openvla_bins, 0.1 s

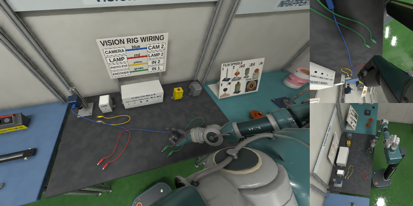R 68 137 590, -79 -40 46, -21 89 41, 0, tips 10 44 123, 17 49 125, 6 45 62, -10 43 56, -22 42 51. Base. Camera 688, 0 -64 -77

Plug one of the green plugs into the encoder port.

132 131 132 97 138 156 0 128 128 128 128 128 128 128 128 128 128 128 128 128 128 128 128 128 128
